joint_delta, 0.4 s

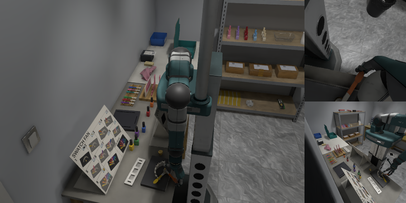R joints -97 80 114 -14 -54, 48 257 50, 52 -30 -80, -69 40 -60, 96, tips 15 -12 123, 21 106 124, 4 106 125. Torso joints 935. Base. Camera -74 1110 1193, 20 -77 -60, -97 -23 -3

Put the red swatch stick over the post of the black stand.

R500473523504504500t500500500i500500500m500499500 B500500500
